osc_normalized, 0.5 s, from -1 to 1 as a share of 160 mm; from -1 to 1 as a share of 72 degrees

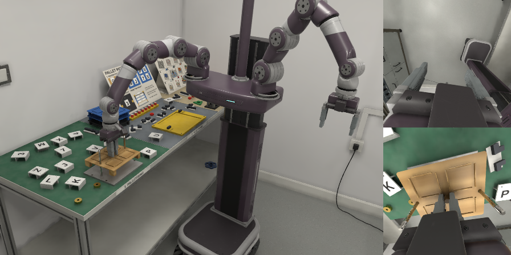R 554 -273 87, 0 0 -100, -100 -10 0, 14. L 174 529 323, 0 0 -100, 0 -100 0, 94. Base. Camera 1376 717 817, -74 -52 -43, -59 81 4

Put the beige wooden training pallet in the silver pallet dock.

[0.000, 0.000, -0.076, 0.000, 0.000, 0.000, 1.00, 0.000, 0.000, 0.000, 0.000, 0.000, 0.000, -1.00, 0.000, 0.000, 0.000]
